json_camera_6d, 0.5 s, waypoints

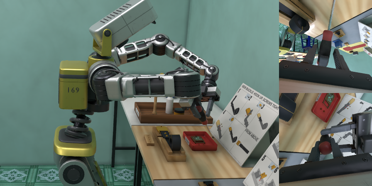R 251 79 1727, 47 68 56, 38 -73 57, 29. L 263 88 1742, -28 84 -46, 79 -7 -61, 48. Base. Camera 1528, 6 -96 -26
{"right": {"position": [0.251, 0.079, 1.727], "rotation": [-0.795, 0.055, 0.604, 0.383, -0.727, 0.570], "gripper": 0.029}, "left": {"position": [0.263, 0.088, 1.742], "rotation": [0.538, 0.539, 0.647, 0.793, -0.066, -0.605], "gripper": 0.048}, "base": [0.000, 0.000, 0.000]}

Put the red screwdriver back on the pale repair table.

{"right": {"position": [0.250, 0.079, 1.727], "rotation": [-0.795, 0.055, 0.605, 0.383, -0.728, 0.569], "gripper": 0.018}, "left": {"position": [0.262, 0.094, 1.739], "rotation": [0.539, 0.539, 0.647, 0.793, -0.066, -0.606], "gripper": 0.029}, "base": [0.000, 0.000, 0.000]}
